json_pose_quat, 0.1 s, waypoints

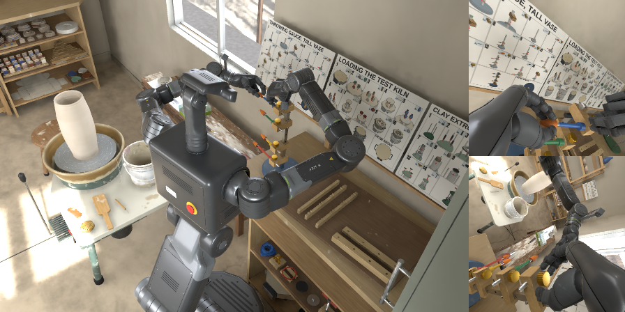R 464 48 392, 44 9 -89, -21 98 -1, 28, tips 15 26 124, 24 71 126, 7 68 125, -10 43 56, -22 42 51. L 497 178 363, -22 -93 -31, -97 23 0, 8, tips 15 -35 125, 24 -56 126, 6 -59 125, -10 -43 56, -22 -41 51. Base. Camera -620 -736 1315, 54 51 -67, 69 -73 0
{"right": {"position": [0.464, 0.048, 0.392], "rotation": [0.231, -0.104, 0.967, 0.020], "gripper": 0.028, "thumb": [0.015, 0.026, 0.124], "index": [0.024, 0.071, 0.126], "middle": [0.007, 0.068, 0.125], "ring": [-0.010, 0.043, 0.056], "little": [-0.022, 0.042, 0.051]}, "left": {"position": [0.497, 0.178, 0.363], "rotation": [0.461, 0.502, -0.634, 0.366], "gripper": 0.008, "thumb": [0.015, -0.035, 0.125], "index": [0.024, -0.056, 0.126], "middle": [0.006, -0.059, 0.125], "ring": [-0.010, -0.043, 0.056], "little": [-0.022, -0.041, 0.051]}, "base": [0.000, 0.000, 0.000]}

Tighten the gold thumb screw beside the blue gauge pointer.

{"right": {"position": [0.466, 0.048, 0.392], "rotation": [0.211, -0.392, 0.891, 0.093], "gripper": 0.027, "index": [0.024, 0.070, 0.125], "middle": [0.006, 0.067, 0.125], "ring": [-0.010, 0.043, 0.059], "little": [-0.022, 0.042, 0.053]}, "left": {"position": [0.498, 0.178, 0.363], "rotation": [0.463, 0.502, -0.632, 0.366], "gripper": 0.000, "thumb": [0.018, -0.048, 0.121], "index": [0.022, -0.049, 0.123], "middle": [0.006, -0.055, 0.123], "ring": [-0.010, -0.043, 0.055], "little": [-0.021, -0.041, 0.052]}, "base": [0.000, 0.000, 0.001]}
